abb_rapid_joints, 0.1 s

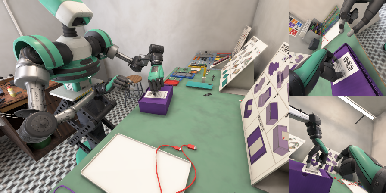R joints 45 41 -92 135 -71 -97 96, 408 -54 126, 94 4 -34, 34 -17 92, 5, tips 15 32 125, 16 62 125, 6 43 74, -10 40 66, -21 39 60. L joints 57 22 -41 97 68 -84 -38, 511 7 79, 14 1 -99, -6 100 0, 18, tips 15 -24 124, 15 -70 125, 6 -44 74, -10 -40 66, -21 -39 60. Torso joints 230. Base. Camera 696 -570 395, -35 80 -49, 93 36 -8
T_ROB_R: MoveAbsJ [45.4,40.7,-92.4,134.7,-71.3,-97.0,96.1], vmax, fine, tool0;
T_ROB_R: g_MoveTo 5.4;
T_ROB_R: Set_thumb [14.8,32.1,124.5];
T_ROB_R: Set_index [15.7,61.8,125.2];
T_ROB_R: Set_middle [6.2,43.2,73.9];
T_ROB_R: Set_ring [-10.2,40.0,65.7];
T_ROB_R: Set_little [-21.2,39.2,59.5];
T_ROB_L: MoveAbsJ [57.2,22.3,-40.8,97.1,67.9,-84.5,-38.0], vmax, fine, tool0;
T_ROB_L: g_MoveTo 17.9;
T_ROB_L: Set_thumb [14.9,-23.8,124.3];
T_ROB_L: Set_index [15.0,-69.5,125.2];
T_ROB_L: Set_middle [6.5,-43.8,74.0];
T_ROB_L: Set_ring [-9.7,-40.4,65.7];
T_ROB_L: Set_little [-21.4,-39.2,59.6];
Set_torso [229.6];
Set_base [0.0,0.0,0.0];

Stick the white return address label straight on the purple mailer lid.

T_ROB_R: MoveAbsJ [45.5,40.7,-92.3,134.6,-71.0,-96.9,96.1], vmax, fine, tool0;
T_ROB_R: g_MoveTo 5.8;
T_ROB_R: Set_thumb [14.7,32.2,124.6];
T_ROB_R: Set_index [15.7,61.5,125.1];
T_ROB_R: Set_middle [6.2,43.3,74.1];
T_ROB_R: Set_ring [-10.2,40.0,65.6];
T_ROB_R: Set_little [-21.5,39.2,58.9];
T_ROB_L: MoveAbsJ [56.6,22.4,-41.1,96.5,67.8,-84.0,-38.6], vmax, fine, tool0;
T_ROB_L: g_MoveTo 19.2;
T_ROB_L: Set_thumb [14.4,-23.5,124.5];
T_ROB_L: Set_index [15.1,-71.5,125.2];
T_ROB_L: Set_middle [5.7,-43.9,74.5];
T_ROB_L: Set_ring [-9.7,-40.4,65.3];
T_ROB_L: Set_little [-21.2,-39.2,59.7];
